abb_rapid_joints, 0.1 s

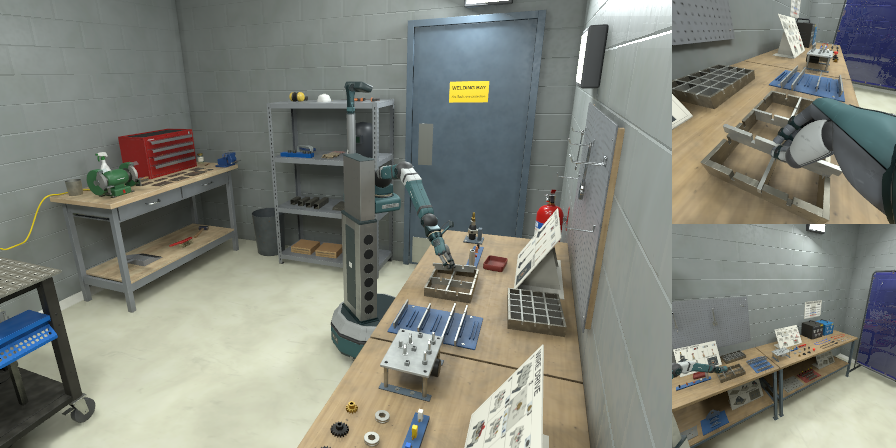R joints 97 66 61 2 51, -7 -803 68, 41 -43 -80, -71 -70 1, 1, tips 15 39 124, 21 54 125, 4 55 123. Torso joints 639. Base. Camera -1170 -2324 900, 35 88 -32, 93 -38 -3
MoveAbsJ [97.3,65.6,61.4,2.3,50.7], vmax, fine, tool0;
g_MoveTo 1.1;
Set_thumb [15.3,38.7,123.9];
Set_index [21.1,54.5,124.6];
Set_middle [4.1,55.0,123.5];
Set_torso [639.1];
Set_base [0.0,0.0,0.0];

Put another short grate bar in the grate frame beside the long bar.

MoveAbsJ [97.4,65.8,61.2,2.3,50.6], vmax, fine, tool0;
g_MoveTo 0.0;
Set_thumb [16.8,52.6,118.9];
Set_index [19.9,44.2,120.0];
Set_middle [4.3,50.1,121.3];
Set_base [-0.3,0.0,0.0];
